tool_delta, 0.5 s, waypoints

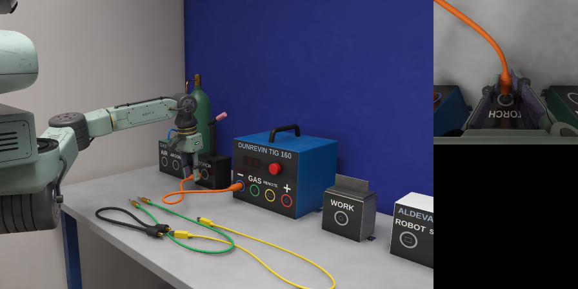R -80 389 1249, 10 99 10, -69 0 72, 20. Base. Camera 450, 0 22 98, 100 0 0

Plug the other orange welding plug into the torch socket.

R489501501500500500480 B500500500
